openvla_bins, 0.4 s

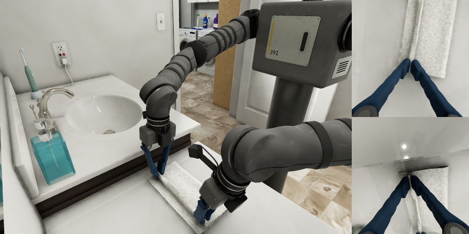R -58 169 653, -5 90 42, 79 -22 57, 3. L 66 242 511, -25 73 64, 79 -22 56, 2. Camera 1301, -3 -88 -47

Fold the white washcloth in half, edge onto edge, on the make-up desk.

127 129 128 127 128 128 0 127 130 128 128 128 128 0
